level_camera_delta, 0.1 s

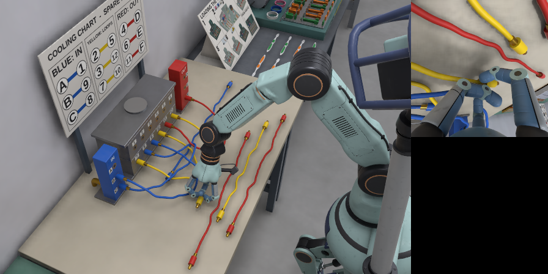R -23 1136 812, -18 94 -30, -31 -34 -89, 16, tips 0 28 101, 10 2 127, -9 2 128. Base. Camera 2014, -1 72 69, 100 1 0

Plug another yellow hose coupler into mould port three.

R504454506495503498496t500500500i483498487m517500488
